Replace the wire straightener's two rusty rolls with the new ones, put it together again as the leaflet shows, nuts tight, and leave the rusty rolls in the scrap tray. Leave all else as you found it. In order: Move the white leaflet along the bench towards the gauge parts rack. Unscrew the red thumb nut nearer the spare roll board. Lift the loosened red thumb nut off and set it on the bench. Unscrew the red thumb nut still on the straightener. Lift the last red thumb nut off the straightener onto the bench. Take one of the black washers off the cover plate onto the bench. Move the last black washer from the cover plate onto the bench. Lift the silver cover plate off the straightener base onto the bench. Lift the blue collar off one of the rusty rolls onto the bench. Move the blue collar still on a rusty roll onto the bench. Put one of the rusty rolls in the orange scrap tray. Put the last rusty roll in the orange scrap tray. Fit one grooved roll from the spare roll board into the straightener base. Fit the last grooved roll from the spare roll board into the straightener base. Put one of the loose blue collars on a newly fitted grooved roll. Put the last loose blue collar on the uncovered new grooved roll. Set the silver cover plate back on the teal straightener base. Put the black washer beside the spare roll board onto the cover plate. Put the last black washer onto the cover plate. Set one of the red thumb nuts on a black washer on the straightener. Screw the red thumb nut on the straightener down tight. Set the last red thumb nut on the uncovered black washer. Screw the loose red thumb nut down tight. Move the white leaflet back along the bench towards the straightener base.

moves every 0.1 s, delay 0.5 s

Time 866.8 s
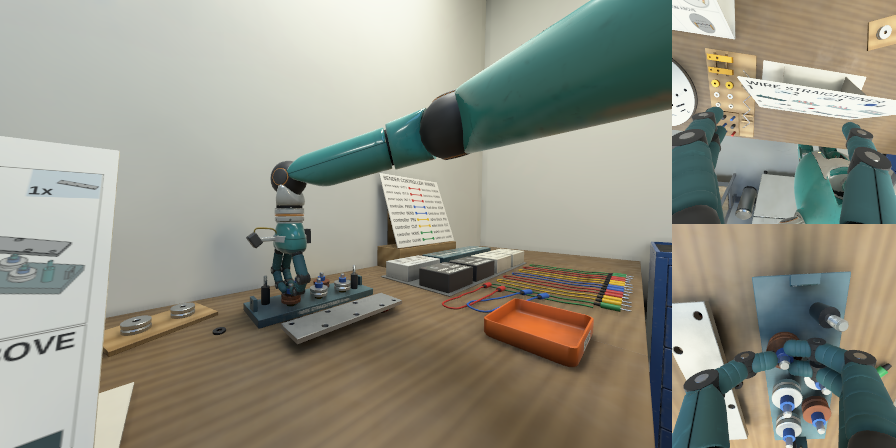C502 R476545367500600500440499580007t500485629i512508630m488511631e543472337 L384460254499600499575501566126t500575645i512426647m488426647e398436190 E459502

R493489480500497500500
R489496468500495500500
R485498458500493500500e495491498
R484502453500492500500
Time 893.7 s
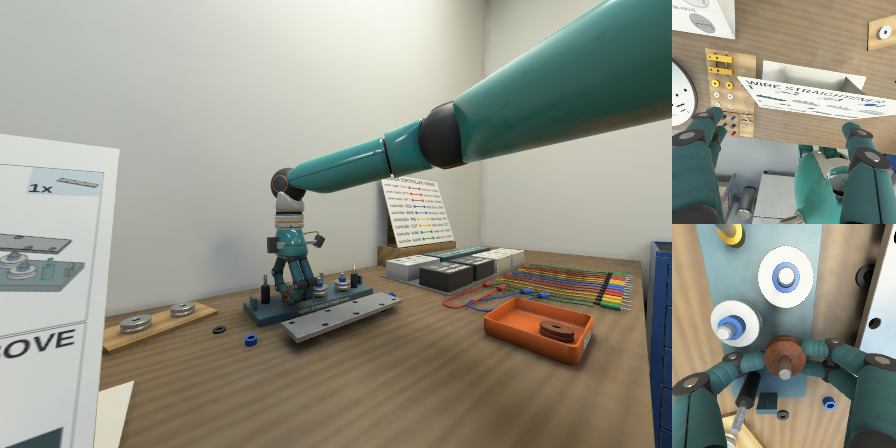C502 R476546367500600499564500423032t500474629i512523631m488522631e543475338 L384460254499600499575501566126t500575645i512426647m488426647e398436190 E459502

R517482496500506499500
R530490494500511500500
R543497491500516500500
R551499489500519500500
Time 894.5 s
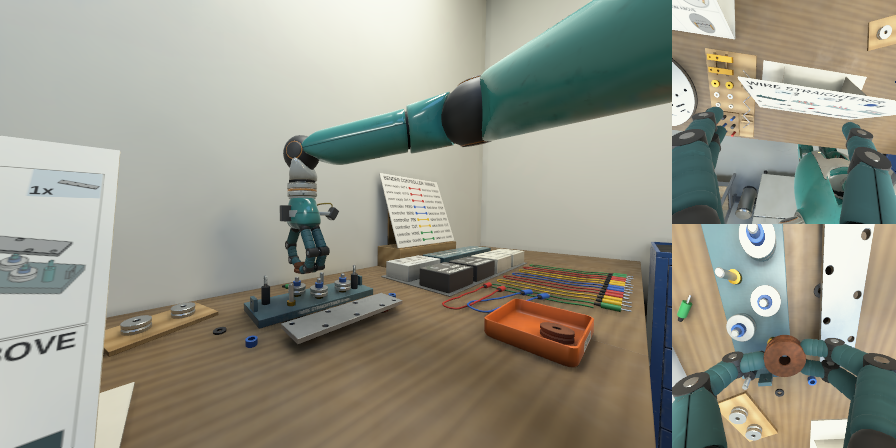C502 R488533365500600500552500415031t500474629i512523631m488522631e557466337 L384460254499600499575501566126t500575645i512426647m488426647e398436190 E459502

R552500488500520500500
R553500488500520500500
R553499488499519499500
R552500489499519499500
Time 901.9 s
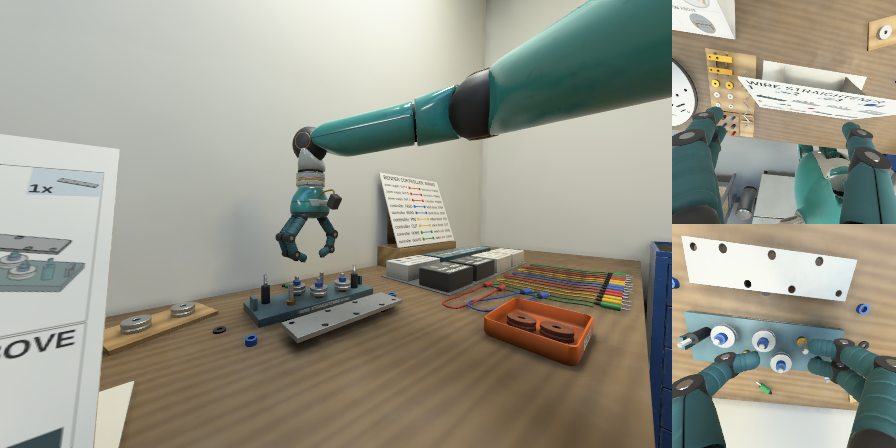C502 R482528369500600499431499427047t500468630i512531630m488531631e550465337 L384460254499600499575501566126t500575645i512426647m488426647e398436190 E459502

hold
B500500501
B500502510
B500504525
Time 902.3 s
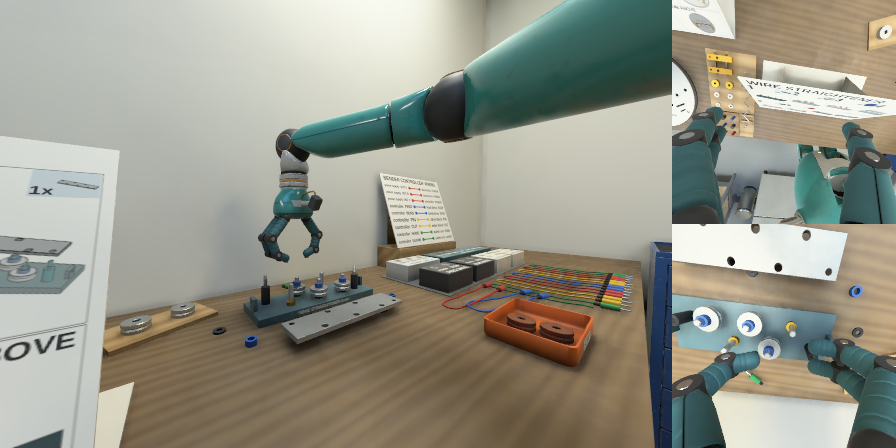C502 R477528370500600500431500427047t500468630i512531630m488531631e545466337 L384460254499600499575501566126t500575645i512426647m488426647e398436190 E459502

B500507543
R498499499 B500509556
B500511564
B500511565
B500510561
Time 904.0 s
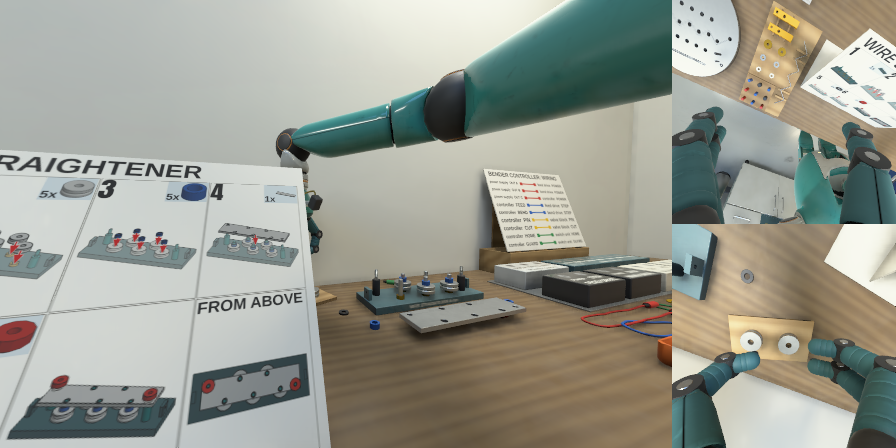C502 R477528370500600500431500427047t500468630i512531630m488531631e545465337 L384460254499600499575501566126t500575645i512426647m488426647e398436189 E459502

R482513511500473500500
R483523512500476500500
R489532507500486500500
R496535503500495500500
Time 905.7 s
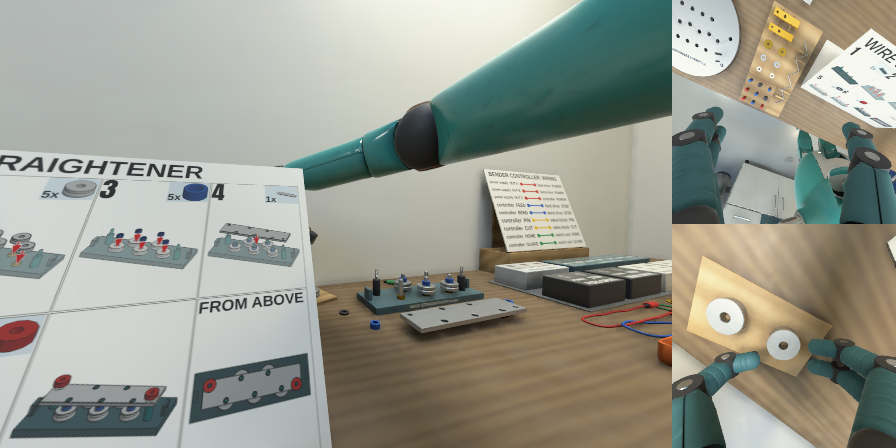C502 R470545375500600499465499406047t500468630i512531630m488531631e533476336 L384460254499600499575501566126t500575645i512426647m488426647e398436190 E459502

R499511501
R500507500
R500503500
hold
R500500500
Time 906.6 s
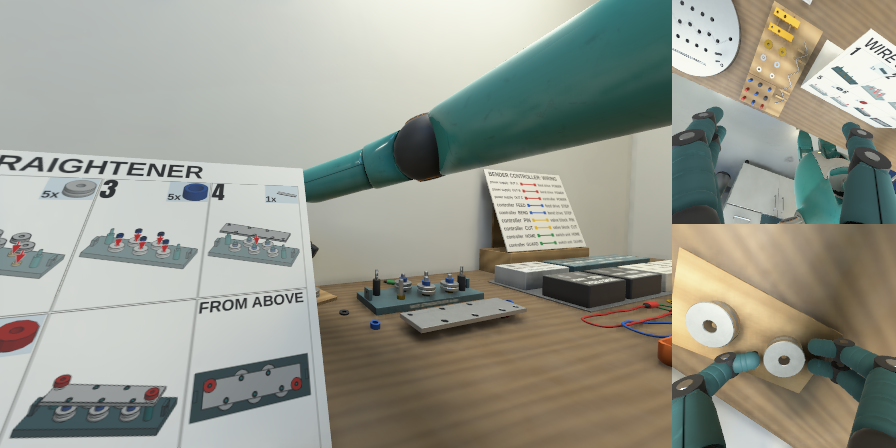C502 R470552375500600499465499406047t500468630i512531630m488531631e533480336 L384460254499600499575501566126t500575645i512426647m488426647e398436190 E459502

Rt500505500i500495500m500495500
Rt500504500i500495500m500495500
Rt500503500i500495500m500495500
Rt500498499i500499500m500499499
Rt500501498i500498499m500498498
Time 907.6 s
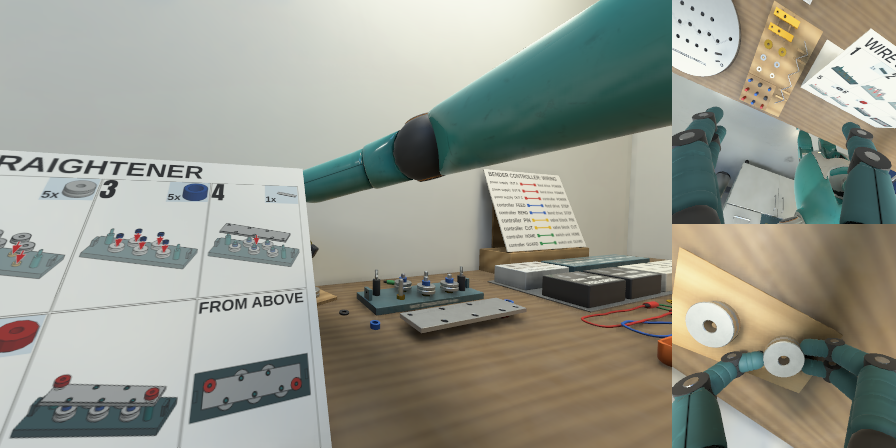C502 R470552375500600499465499406034t500472629i512524631m488524631e533480336 L384460254499600499575501566126t500575645i512426647m488426647e398436190 E459502

R500492500
R500483500
R500468500
R504459500500502500500
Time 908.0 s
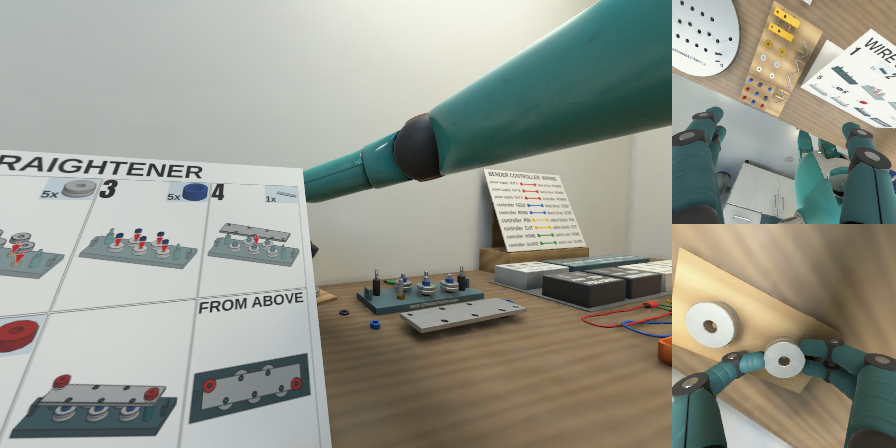C502 R471552375500600499465499406032t500474629i512523630m488524630e533480336 L384460254499600499575501566126t500575645i512426647m488426647e398436190 E459502

R515461503500509500500
R529472507500518500500e527480503
R543485510500530500500
R552494511500540500500
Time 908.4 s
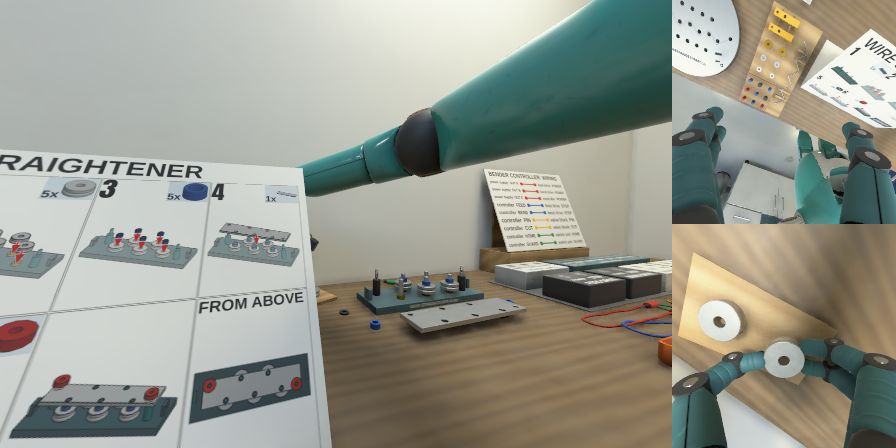C502 R471545375500600499465499406032t500474629i512523631m488523630e534477336 L384460254499600499575501566126t500575645i512426647m488426647e398436190 E459502

R556500512500544500500
R556500512500545500500
R555500512500545500500e541492495
R555500512500545500500e537493494
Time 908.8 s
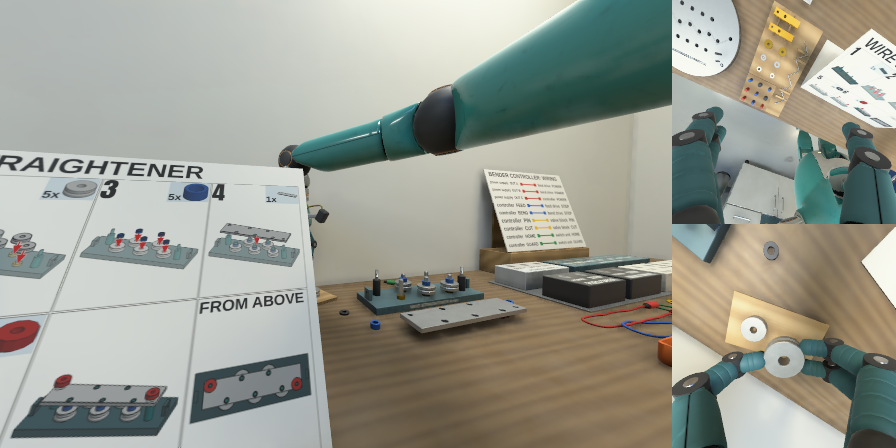C502 R482532377499600500442499419032t500474629i512523631m488523630e545469337 L384460254499600499575501566126t500575645i512426647m488426647e398436190 E459502

R555499512500545500500e535494492
R556499512500544500500e533495491
R555500512500544500500e531497490
R555500511500545500500e528497490
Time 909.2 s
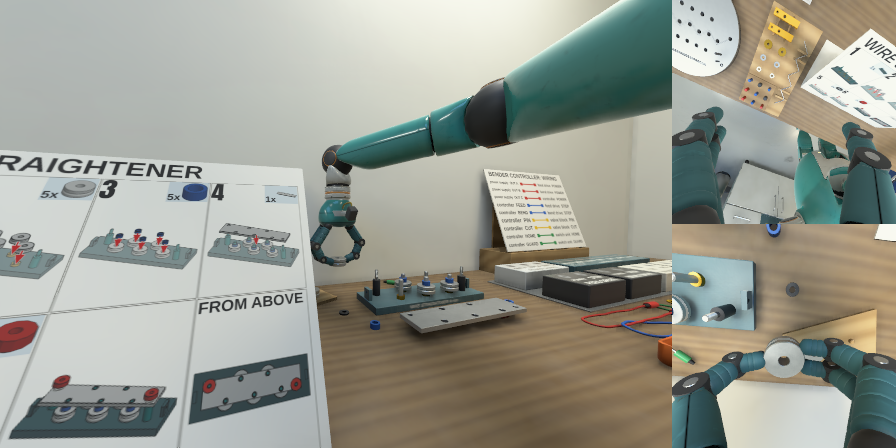C502 R506533383499600500404499472032t500474629i512523631m488523630e565466337 L384460254499600499575501566126t500575645i512426647m488426647e398436190 E459502

R555499512500545500500
R554498512500544500500
R549500510500539499500
R541501509500532499500
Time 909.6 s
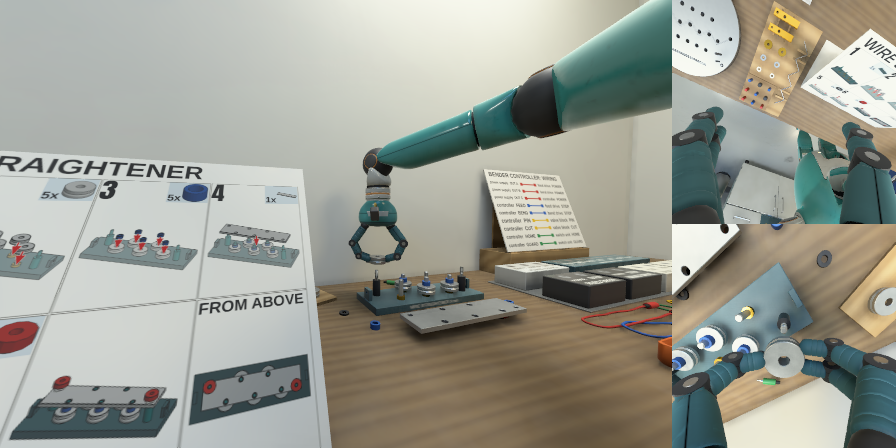C502 R530533388499600501407499538032t500474629i512523631m488523630e580464333 L384460255499600499575501566126t500575645i512426647m488426647e398436190 E459502

R526503506500521500500
R513506503500510500500
R504505501501503499500
R501502500
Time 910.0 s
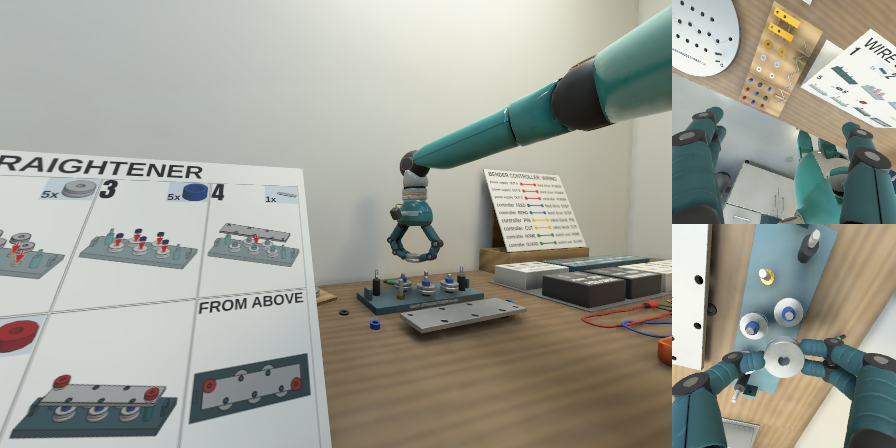C502 R555533394500600500454500589032t500474629i512523631m488523630e589464328 L384460254499600499575501566126t500575645i512426647m488426647e398436190 E459502

R500500500500500500500i500493496m500494498
R500499500
hold
hold
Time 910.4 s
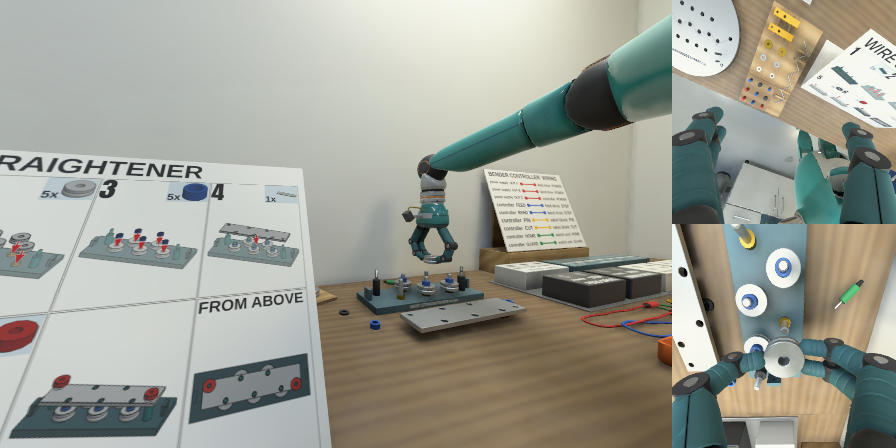C502 R560535395500600501467499594032t500474629i512523631m488523630e591464328 L384460254499600499575501566126t500575645i512426647m488426647e398436190 E459502

R499500500
R498501499
R497503499
R497503499
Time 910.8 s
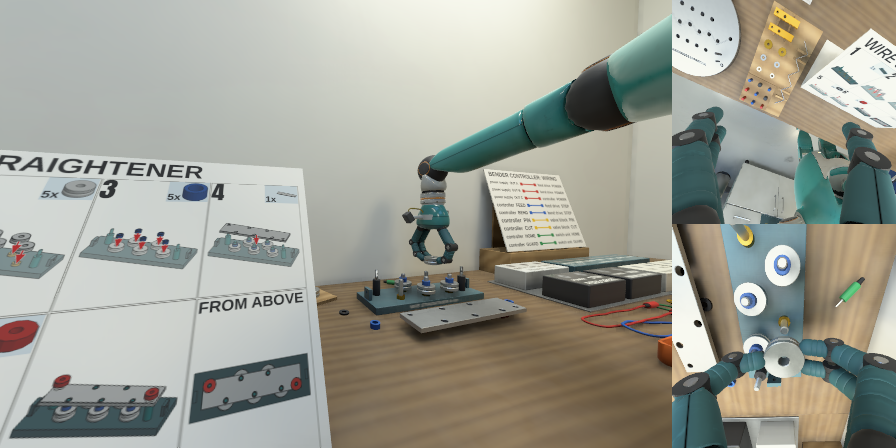C502 R560535395500600500467500594032t500474629i512523630m488523630e592464328 L384460254499600499575501566126t500575645i512426647m488426647e398436190 E459502

R496503499
R496503499
R496504499
R496504499
R496503499
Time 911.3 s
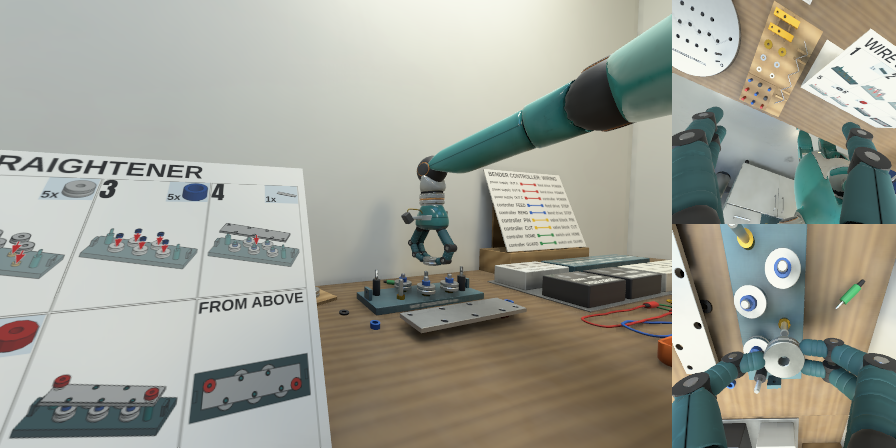C502 R559536395500600500467500594032t500474629i512523630m488523630e591465328 L384460254499600499575501566126t500575645i512426647m488426647e398436190 E459502

R496503499
R497504500
R498504500
R499504500
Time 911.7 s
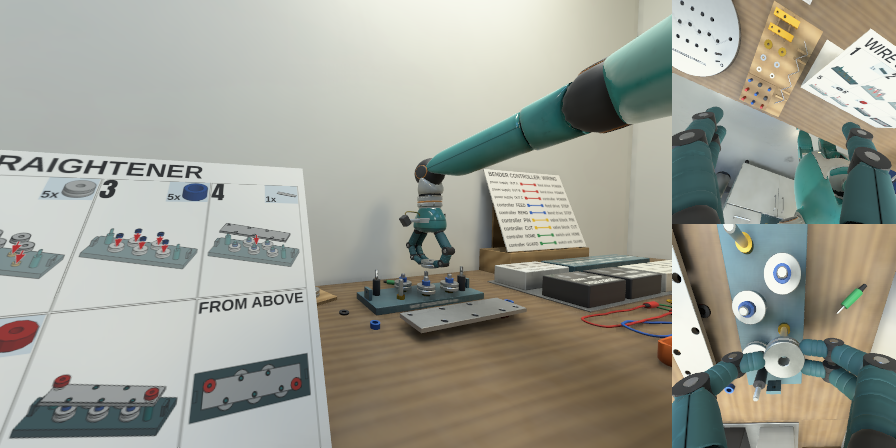C502 R558537394500600500467500594032t500474629i512523630m488523630e591465328 L384460254499600499575501566126t500575645i512426647m488426647e398436190 E459502

R500505499
R500506500
R501507500
R501505501
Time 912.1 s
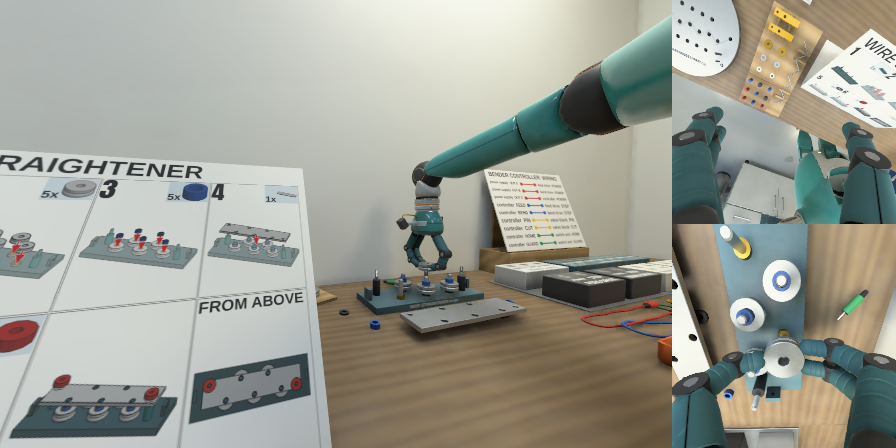C502 R556539394500600500467500594032t500474629i512523630m488523630e590466329 L384460254499600499575501566126t500575645i512426647m488426647e398436190 E459502

R501505500
R501505500
R501506501
R501506501
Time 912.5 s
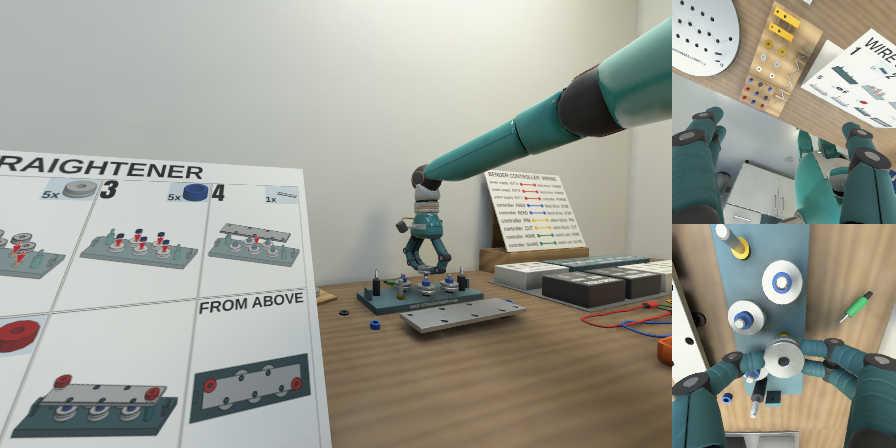C502 R556541394500600500467500594032t500474629i512523630m488523630e590466329 L384460254499600499575501566126t500575645i512426647m488426647e398436190 E459502

R501505501
R501505500
R501505500
R501505501
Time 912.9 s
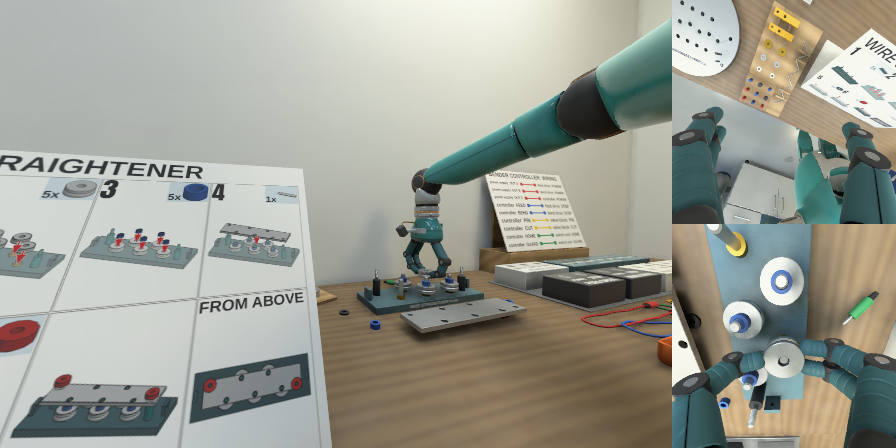C502 R556543394500600500467500594032t500474629i512523630m488523630e590467329 L384460254499600499575501566126t500575645i512426647m488426647e398436190 E459502

R501505501
R501505501e498498500
R501505501
R501503500
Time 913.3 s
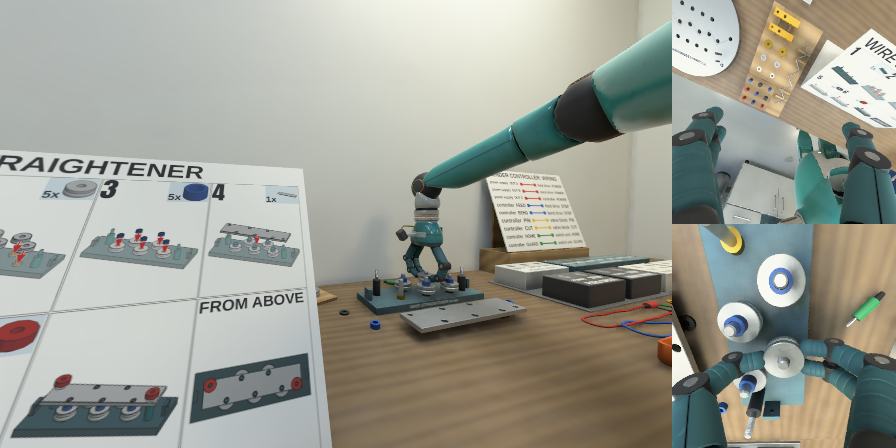C502 R556546394500600500467500594032t500474629i512523630m488523630e589468330 L384460254499600499575501566126t500575645i512426647m488426647e398436190 E459502

hold
hold
Rt500506498i500494498m500496499
Rt500502499i500498499m500498500
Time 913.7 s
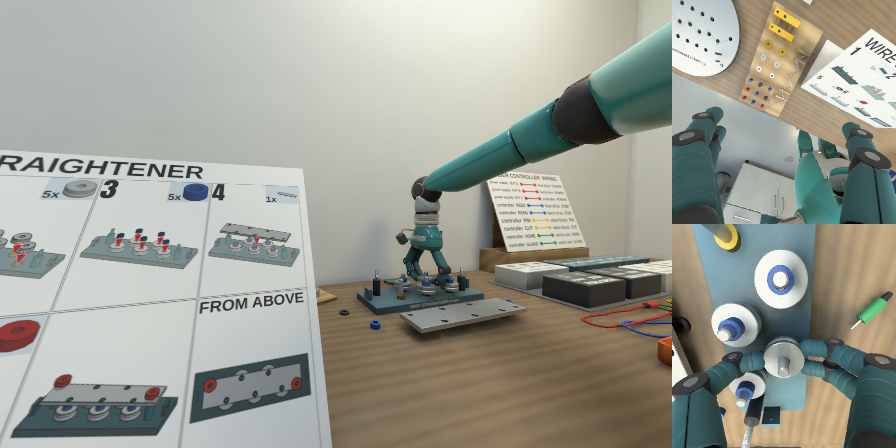C502 R556548394500600500467500594032t500474630i512523630m488523630e589468330 L384460254499600499575501566126t500575645i512426647m488426647e398436190 E459502

Rt500499500i500501500m500501500
Rt500498500i500502500m500502500
Rt500497500i500504500m500503500
R500500501t500496500i500504500m500504500
Rt500495500i500506500m500506500
Rt500497500
hold
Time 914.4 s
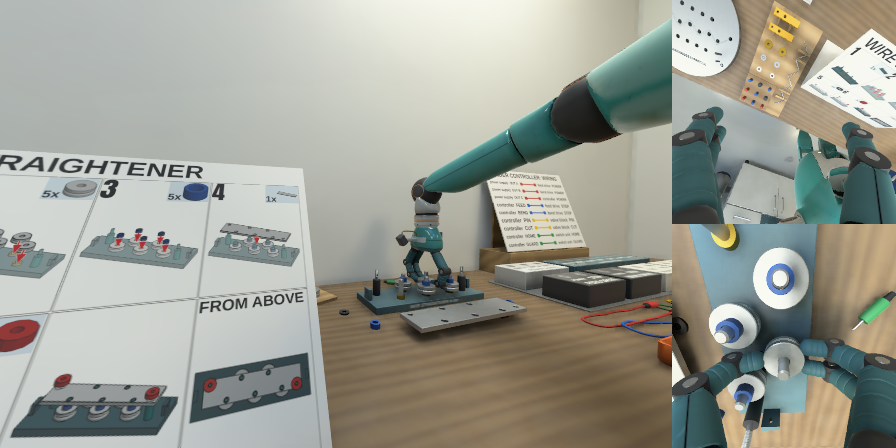C502 R556548394500600500467500594034t500473629i512524630m488524631e589468330 L384460254499600499575501566126t500575645i512426647m488426647e398436190 E459502

hold
hold
hold
R500496500
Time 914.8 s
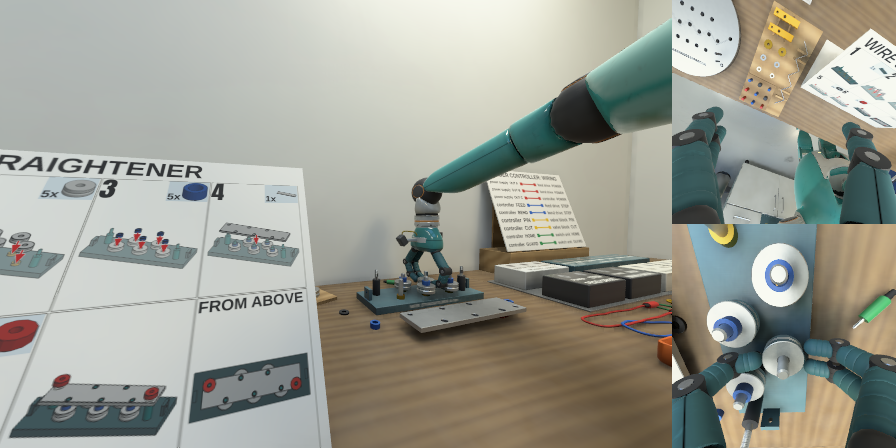C502 R557549394500600500467500595044t500468629i512529630m488529631e588468330 L384460254499600499575501566126t500575645i512426647m488426647e398436190 E459502

R500486500
R499475500
R494464499
R487461498
R473471497
R458485495
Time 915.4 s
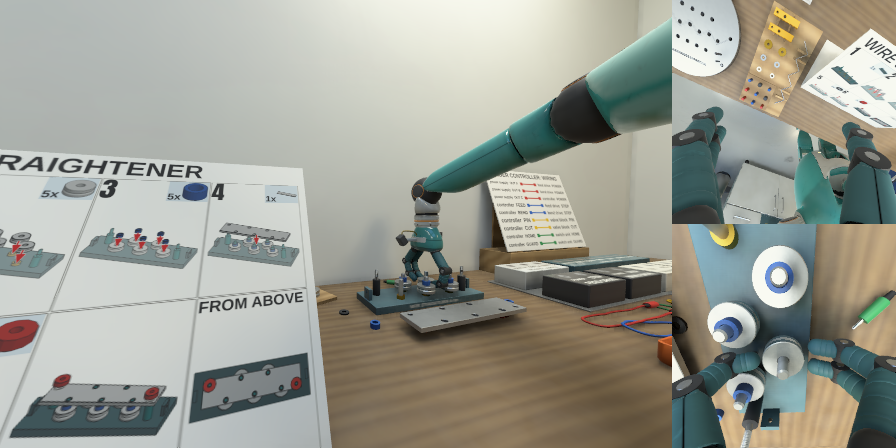C502 R556547394500600500467500594047t500468629i512531630m488531631e589467330 L384460254499600499575501566126t500575645i512426647m488426647e398436190 E459502

R449495494
R447499494e470498511
R447500494
R447499494
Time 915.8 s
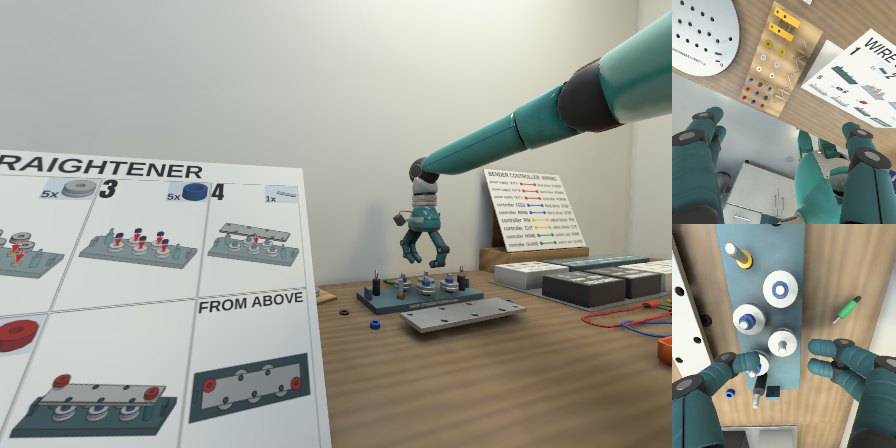C502 R552532394500600501467499594047t500468629i512531630m488531631e588463329 L384460254499600499575501566126t500575645i512426647m488426647e398436190 E459502

R447501494
R447500495
R447500494
R447501494
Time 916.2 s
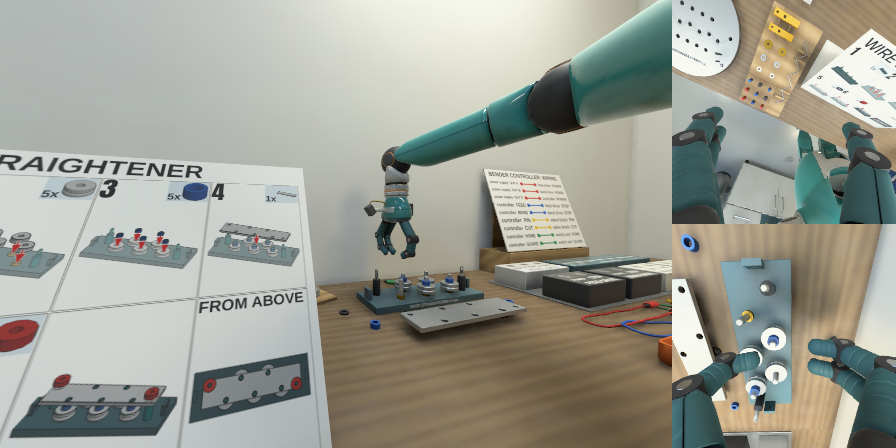C502 R528530391500600500467500594047t500468629i512531630m488531631e576463334 L384460254499600499575501566126t500575645i512426647m488426647e398436189 E459502

R450508494501500500500
R454517495e460509499
R467527496
R482531498
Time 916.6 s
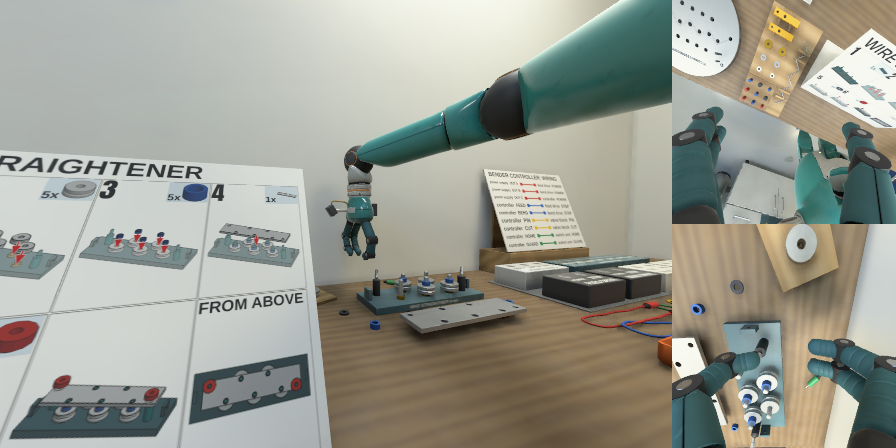C502 R508530388500600500467500594047t500468629i512531630m488531631e559465337 L384460254499600499575501566126t500575645i512426647m488426647e398436190 E459502

R494526500
R498517500
R500508500
hold
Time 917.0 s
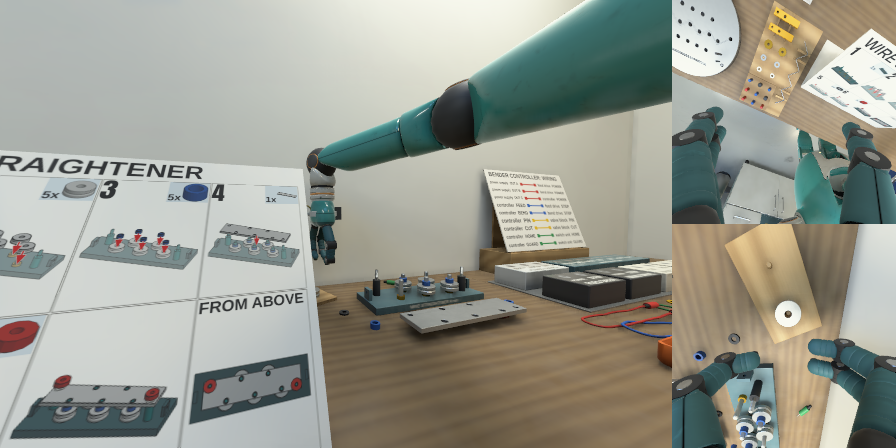C502 R487535386501600500467500594047t500468629i512531630m488531631e542470337 L384460255499600499575501566126t500575645i512426647m488426647e398436190 E459502

hold
hold
hold
R500505500
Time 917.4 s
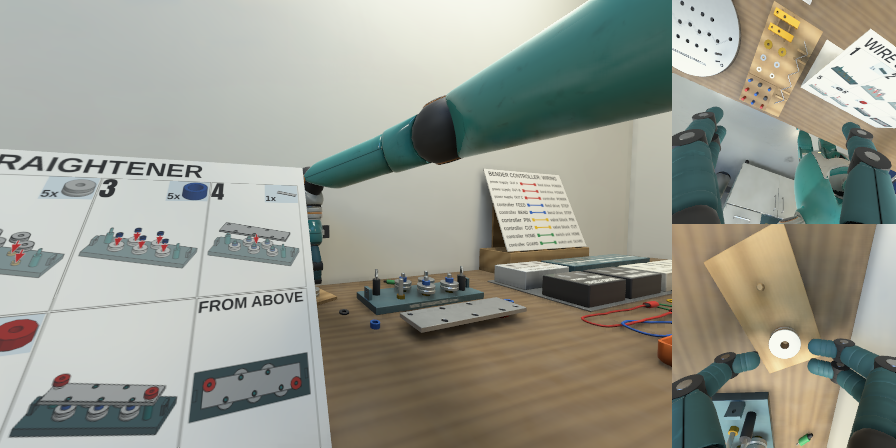C502 R484545385500600501467500595047t500468629i512531630m488531631e540474337 L384460254499600499575501566126t500575645i512426647m488426647e398436190 E459502

R499510500
R499514500
R500515501
R500512500
R500507500
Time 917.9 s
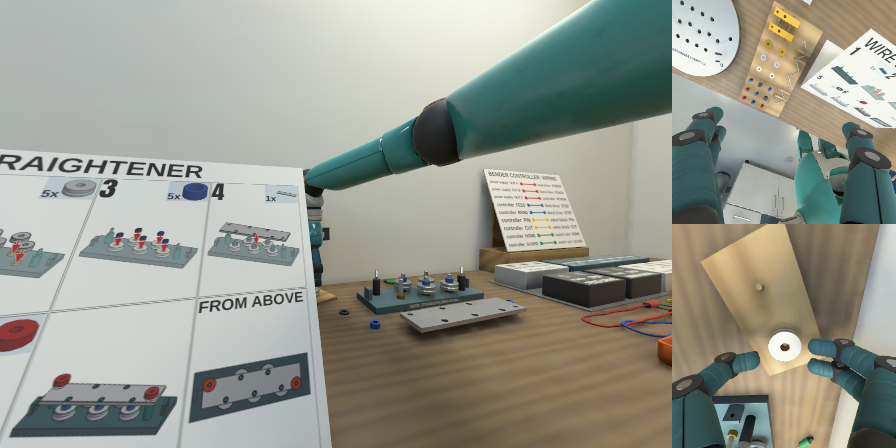C502 R484547385500600501467499595047t500468629i512531630m488531631e540475337 L384460254499600499575501566126t500575645i512426647m488426647e398436190 E459502

R500503500
hold
hold
Rt500503500i500496500m500495499
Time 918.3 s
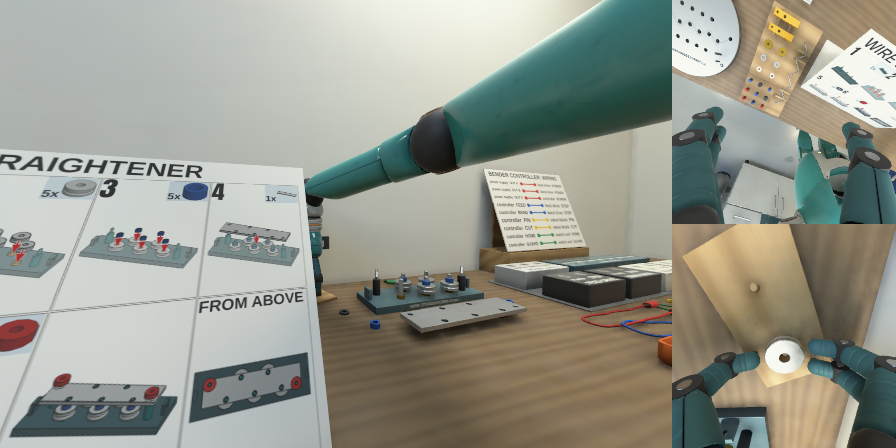C502 R484552386500600501467500594047t500468629i512531630m488531631e540478337 L384460254499600499575501566126t500575645i512426647m488426647e398436190 E459502

Rt500504500
Rt500506500i500495500m500495500
Rt500505500i500495500m500495500
Rt500504500i500496500m500495500
Rt500498500i500496500m500500501
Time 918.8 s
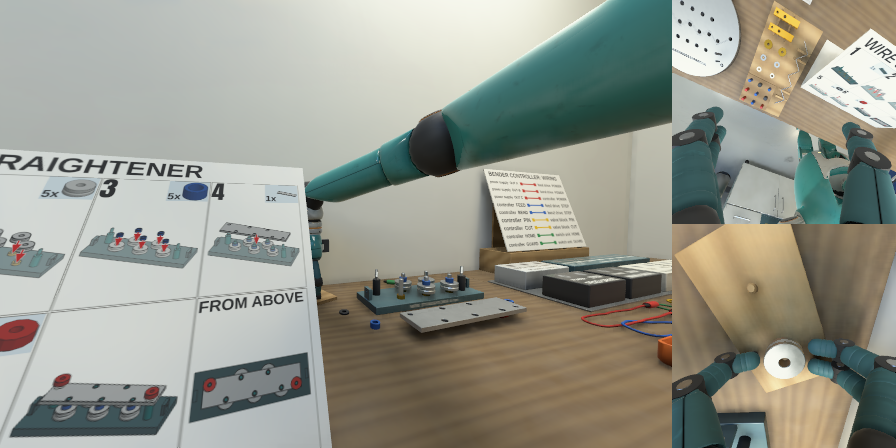C502 R484552386500600501467499594045t500468629i512530630m488530631e539478337 L384460254499600499575501566126t500575645i512426647m488426647e398436190 E459502

Rt500499500i500500501m500499500
Rt500502499i500499500m500497499
Rt500506497i500497498m500495497
Rt500505498m500496498
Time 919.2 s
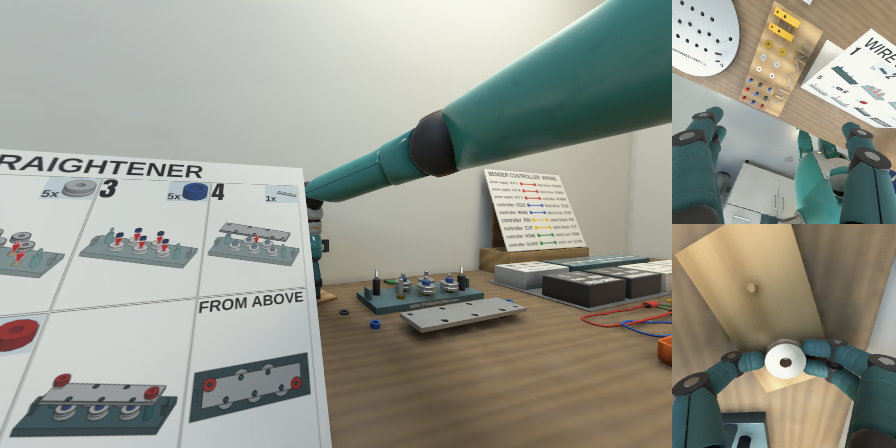C502 R484552386500600501467499595035t500472630i512524630m488525631e539478337 L384460254499600499575501566126t500575645i512426647m488426647e398436190 E459502

Rt500506498i500495498m500495498
R500500500m500495499
R500499500
R500492500t500506498m500494498
R500483500m500494498
R500469500i500495499e503482499
R502459499500499500500t500507498m500493498e505477498
R509462497500491500500t500508497i500494498e513479499
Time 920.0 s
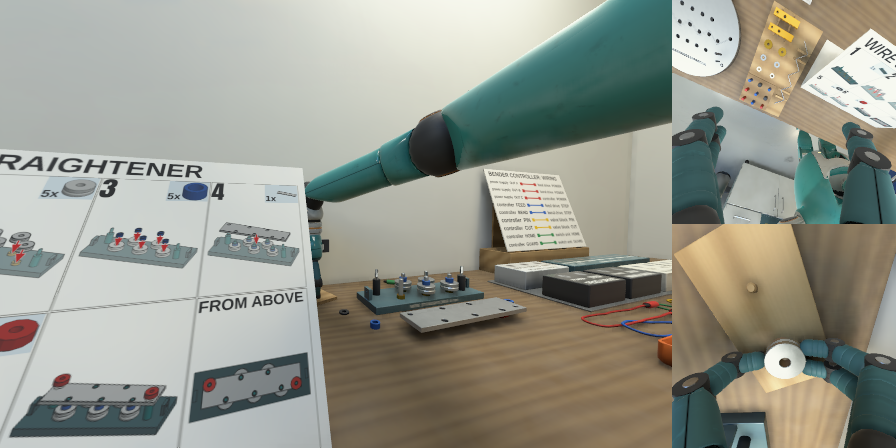C502 R484552386500600501467499595033t500474629i512523630m488524630e539478337 L384460254499600499575501566126t500575645i512426647m488426647e398436190 E459502

R517472496499481500500m500493497e521484500
R522485495499465500500e527490501
R525494495499452500500e530494501
R527498494499446500500e531496500
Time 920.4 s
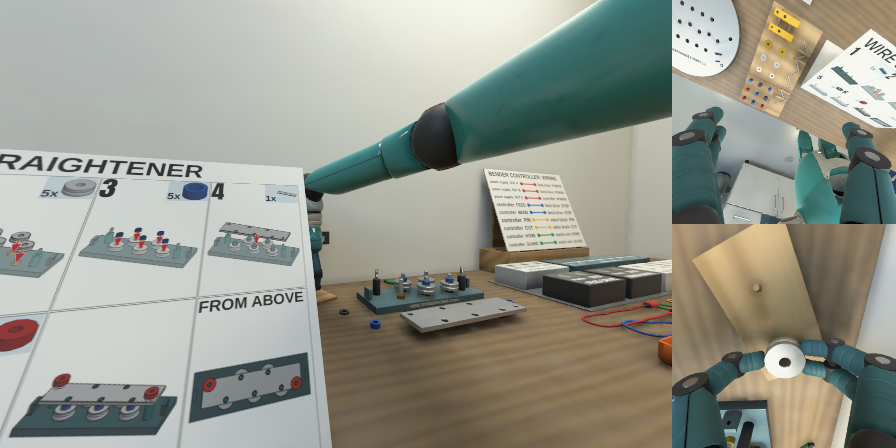C502 R484543385500600501467499594033t500474629i512523630m488524631e541472337 L384460254499600499575501566126t500575645i512426647m488426647e398436189 E459502

R527500493499445499500e530498499
R527499494500444500500e530498498
R527500494499444500500e528499497
R526498494499445500500e526498496
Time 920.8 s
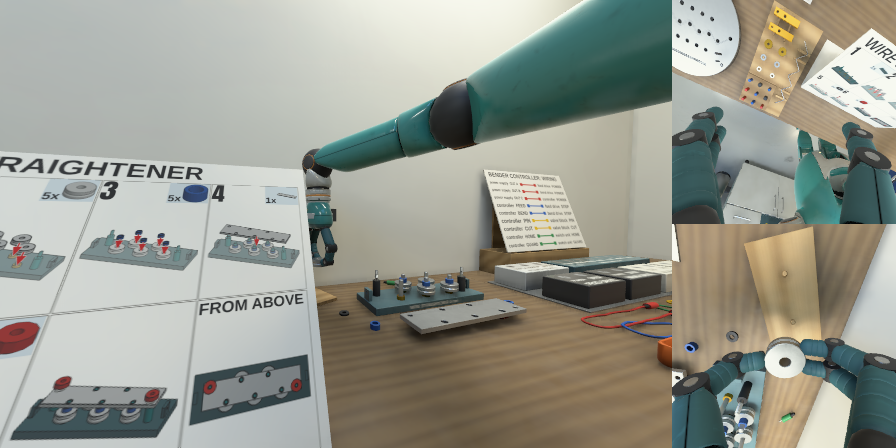C502 R492533384500600501434499575032t500474629i512523630m488524631e552467337 L384461254499600499575501566126t500575645i512426647m488426647e398436189 E459502

R526500493499445499500e525499495
R527500494499444499500e525499494
R527499494499444500500e525498493
R527500494499445500500e523498493
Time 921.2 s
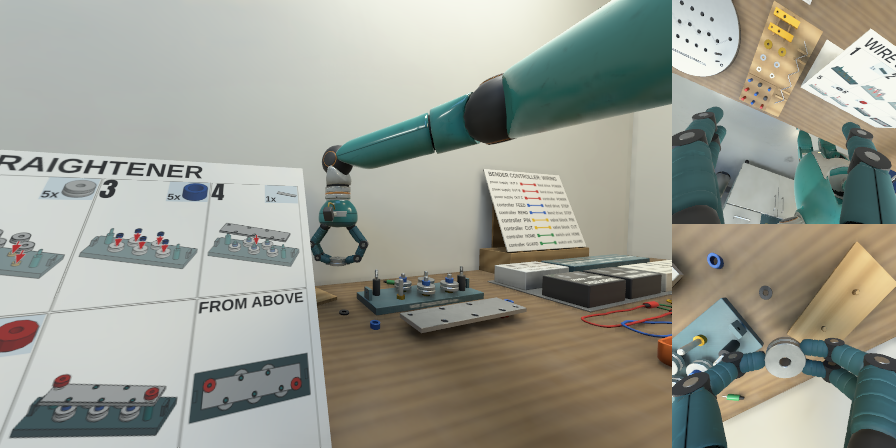C502 R503533381499600501400499502032t500474629i512523630m488524631e566466336 L384460254499600499575501566126t500575645i512426647m488426647e398436190 E459502

R527500494500445500500
R527500494500444500500
R525500494499447499500
R518503496499462499500
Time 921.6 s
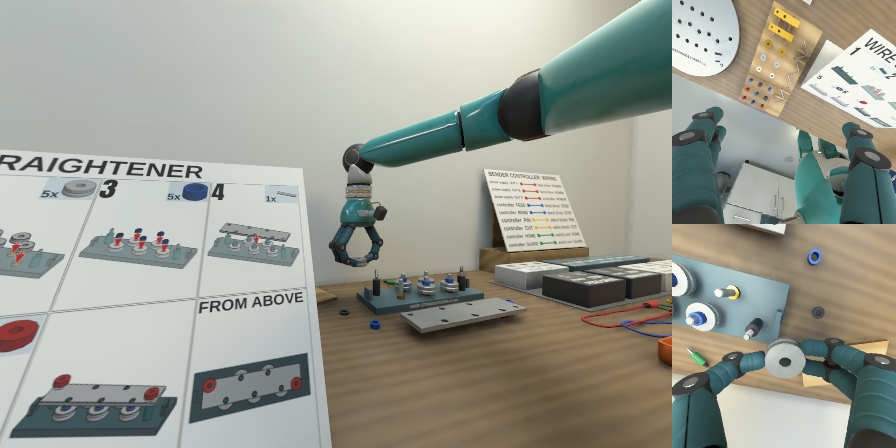C502 R515533379500600500431499428032t500474629i512523630m488524631e577465334 L384460254499600499575501566126t500575645i512426647m488426647e398436190 E459502

R510506497499479500500
R505505499500492500500
R501502500500498500500
R500500500
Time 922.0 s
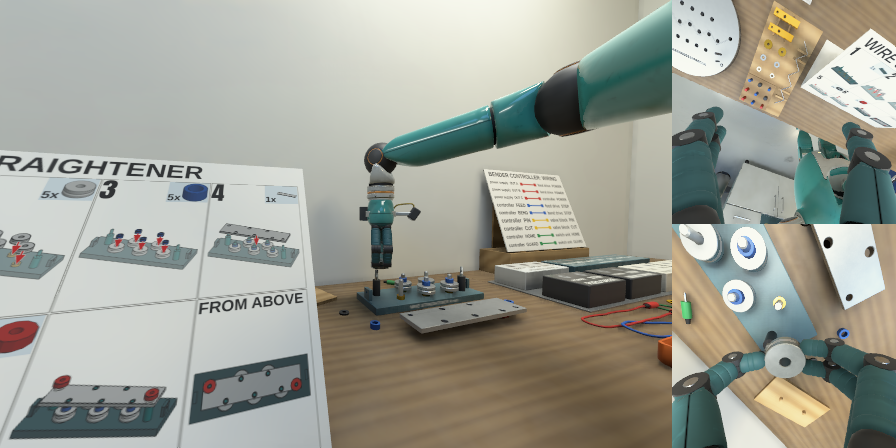C502 R528533376500600500515500401032t500474629i512523630m488524631e586465330 L384460254499600499575501566126t500575645i512426647m488426647e398436190 E459502

hold
hold
R501500500
R502501500
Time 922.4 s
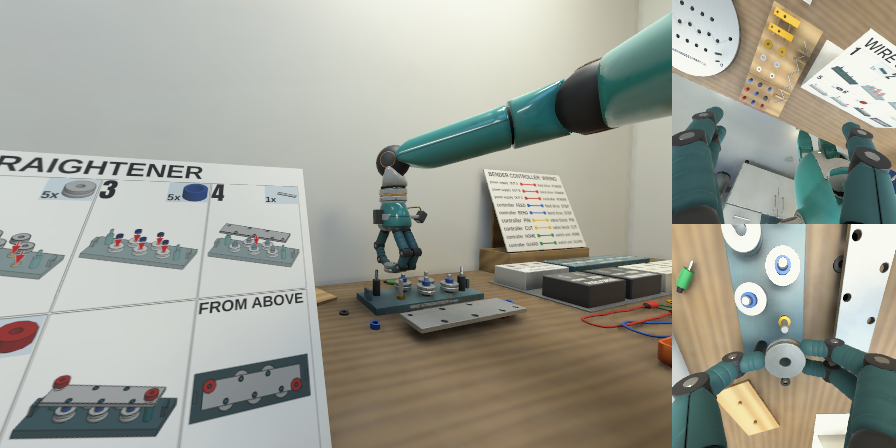C502 R531535375500600499533499406032t500474629i512523630m488524631e589465329 L384460254499600499575501566126t500575645i512426647m488426647e398436190 E459502

R503502501
R504503501
R504503501
R504503501
R504503501
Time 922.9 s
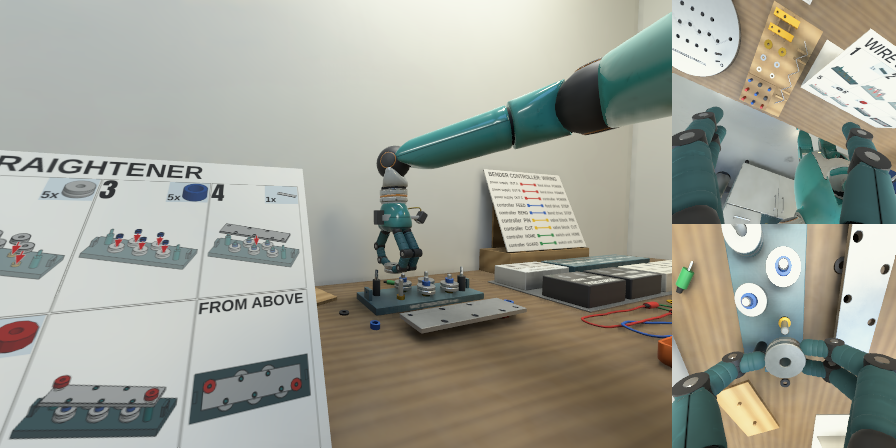C502 R531535375500600499533499406032t500474629i512523630m488524631e589465329 L384460254499600499575501566126t500575645i512426647m488426647e398436190 E459502

R504503501
R504503501
R504503501
R504504501
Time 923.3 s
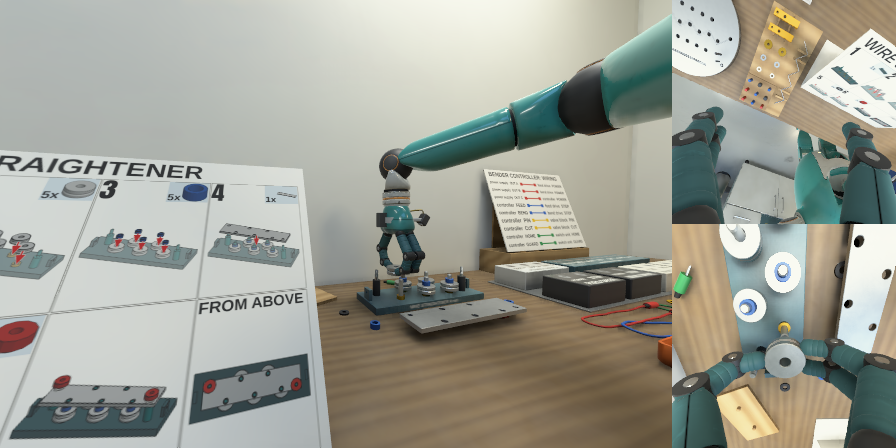C502 R533537376500600499533499406032t500474629i512523630m488524631e590465329 L384460254499600499575501566126t500575645i512426647m488426647e398436190 E459502

R503504501
R502504501
R501505500
R500505500
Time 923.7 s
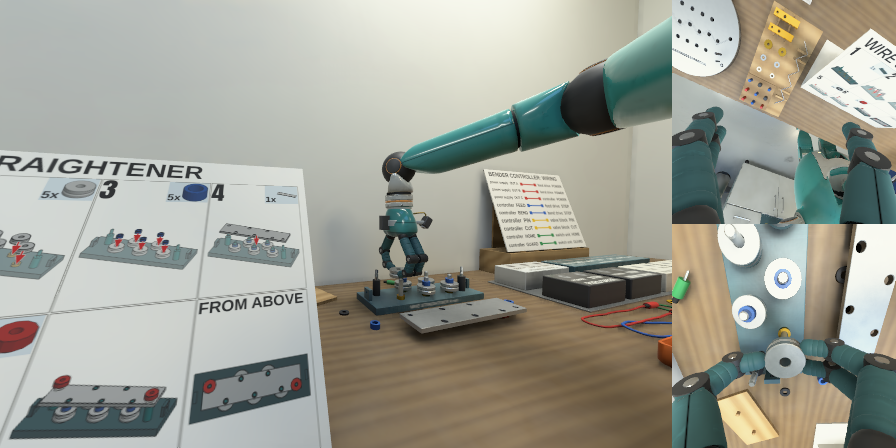C502 R535538376500600499533499406032t500474629i512523630m488524631e590466328 L384460254499600499575501566126t500575645i512426647m488426647e398436190 E459502

R500505500
R500505500
R500505500
R499505500
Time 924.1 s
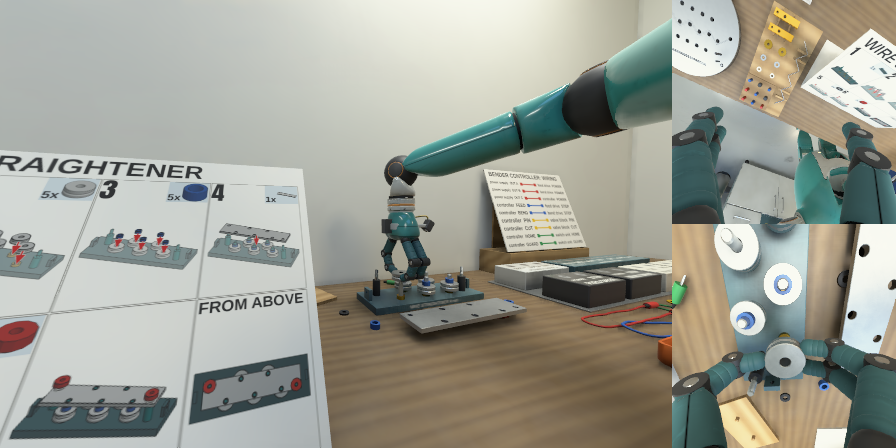C502 R535541376500600499533499406032t500474629i512523630m488524631e591466328 L384460254499600499575501566126t500575645i512426647m488426647e398436190 E459502

R499505500
R500505500
R500505500
R500505500
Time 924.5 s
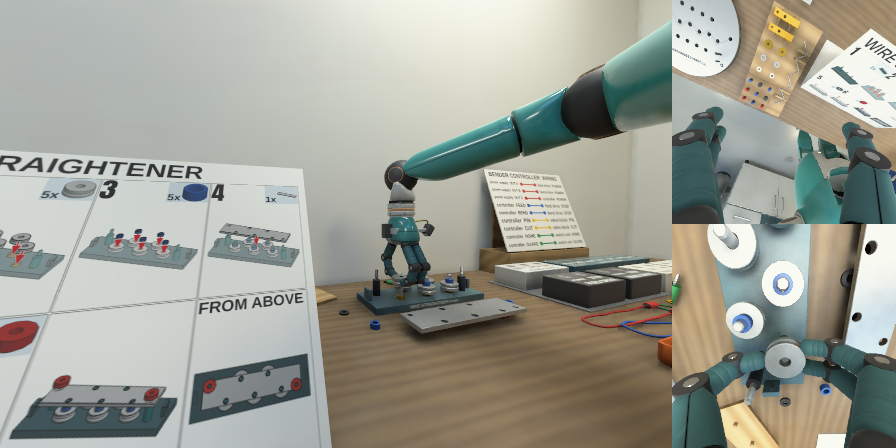C502 R535543376500600499533499406032t500474629i512523630m488524631e590467329 L384460254499600499575501566126t500575645i512426647m488426647e398436190 E459502

R500505500
R500505500
R500505500e499498500
R500505500
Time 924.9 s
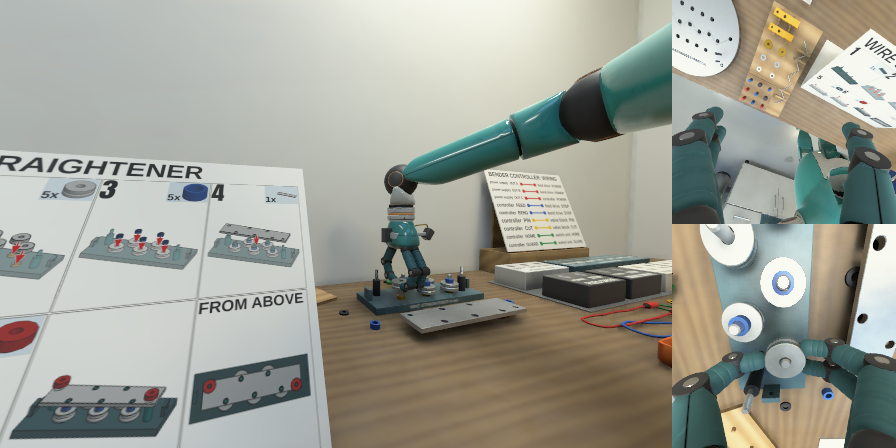C502 R535545376500600499533499406032t500474629i512523630m488524631e590468329 L384460254499600499575501566126t500575645i512426647m488426647e398436190 E459502

R500504500
R500503500
hold
Rt500507498i500493497m500492497
